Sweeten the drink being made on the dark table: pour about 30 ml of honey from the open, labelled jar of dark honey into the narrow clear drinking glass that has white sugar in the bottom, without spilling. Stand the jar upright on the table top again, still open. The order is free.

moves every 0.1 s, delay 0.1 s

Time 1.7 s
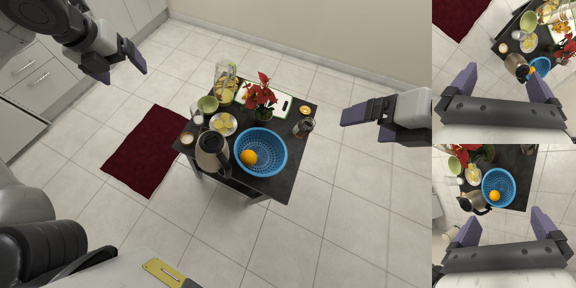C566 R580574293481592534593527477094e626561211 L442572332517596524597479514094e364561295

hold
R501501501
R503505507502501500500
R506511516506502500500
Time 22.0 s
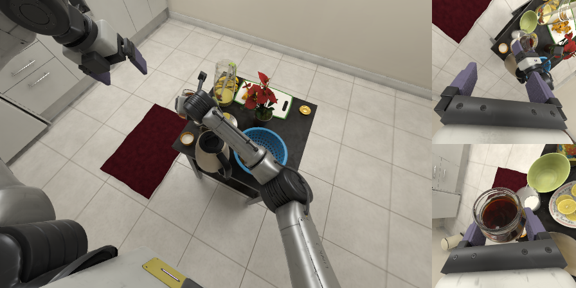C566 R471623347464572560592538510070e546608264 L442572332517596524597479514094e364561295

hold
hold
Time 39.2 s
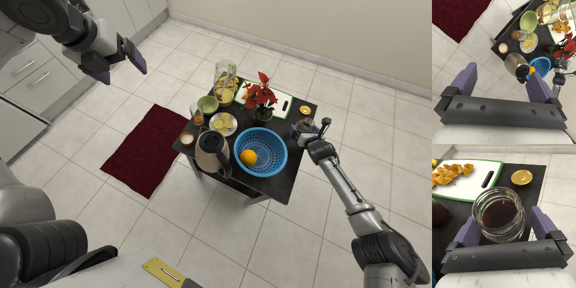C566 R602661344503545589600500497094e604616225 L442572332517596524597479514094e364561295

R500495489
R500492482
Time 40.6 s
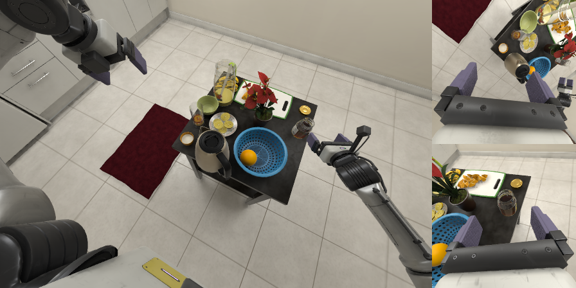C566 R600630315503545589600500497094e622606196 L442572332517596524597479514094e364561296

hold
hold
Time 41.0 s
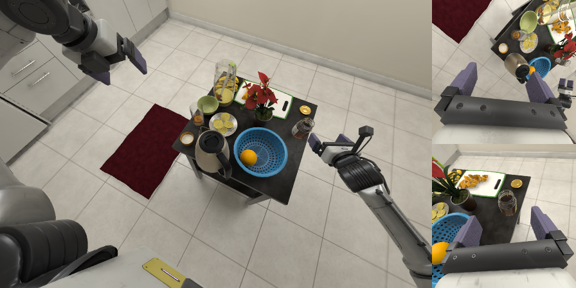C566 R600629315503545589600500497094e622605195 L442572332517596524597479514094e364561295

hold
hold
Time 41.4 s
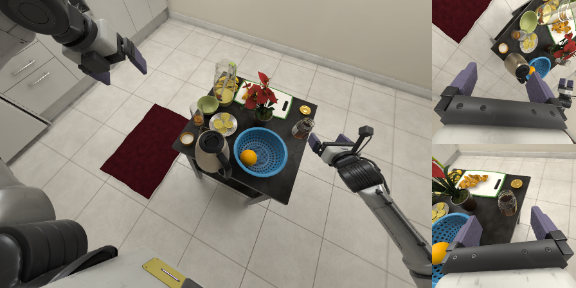C566 R600629315503545589600500497094e622605195 L442572332517596524597479514094e364561296

hold
hold
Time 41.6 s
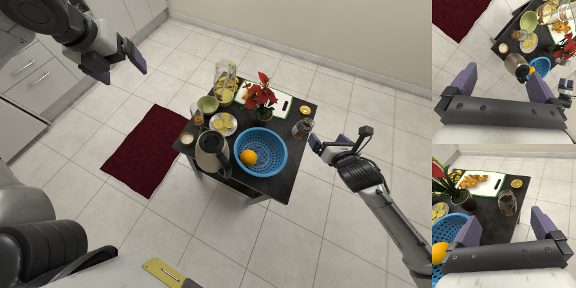C566 R600629315503545589600500497094e622605195 L442572332517596524597479514094e364561296

hold
hold
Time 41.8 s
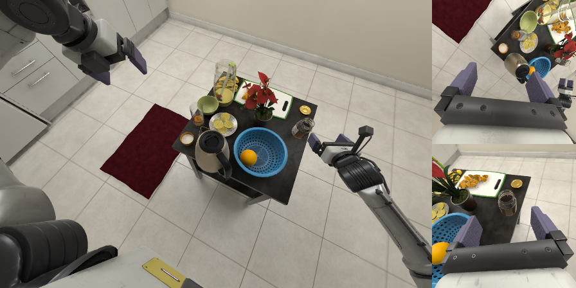C566 R600629315503545589600500497094e622605195 L442572332517596524597479514094e364561296

hold
hold
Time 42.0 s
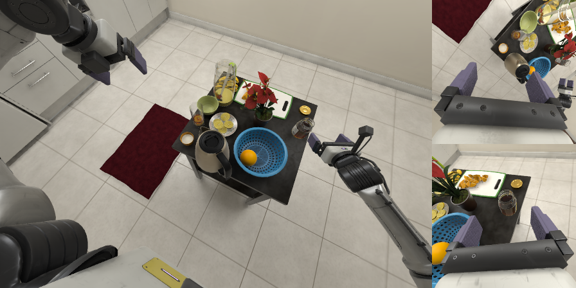C566 R600629315503545589600500497094e622605195 L442572332517596524597479514094e364561296

hold
hold
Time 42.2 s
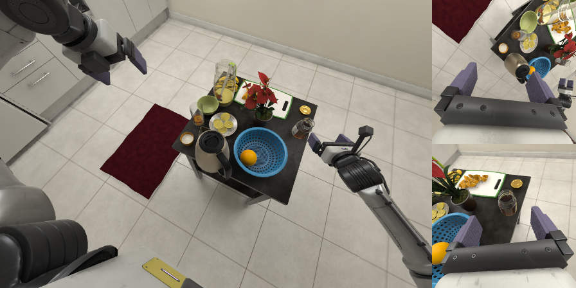C566 R600629315503545589600500497094e622605195 L442572332517596524597479514094e364561296

done
